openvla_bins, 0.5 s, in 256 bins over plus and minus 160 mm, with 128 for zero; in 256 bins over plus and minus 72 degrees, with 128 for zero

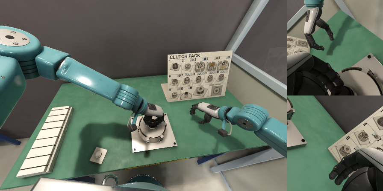R 283 115 545, -5 59 80, -43 -74 52, 40, tips 15 19 124, 23 74 125, 7 74 125. L 45 127 487, -1 67 74, -96 21 -20, 27, tips 14 -24 124, 24 -65 125, 6 -68 126. Base. Camera 547, 0 -68 -74

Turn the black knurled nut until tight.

128 128 128 128 128 128 107 128 128 128 128 128 128 128 128 128 128 126 128 128 153 154 33 128 128 128 128 128 128 128 128 128 128 128 128
